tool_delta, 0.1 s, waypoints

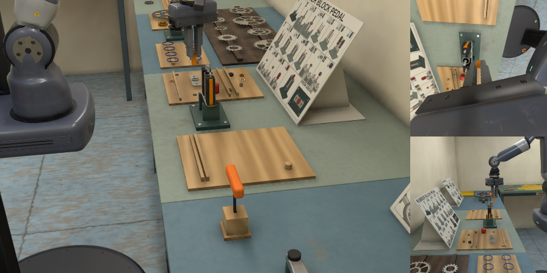R -35 408 1213, 0 100 0, -88 0 -48, 11. Base. Camera 1456, -1 47 88, 100 2 0

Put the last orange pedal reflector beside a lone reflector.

R484490500500500509498 B500500499
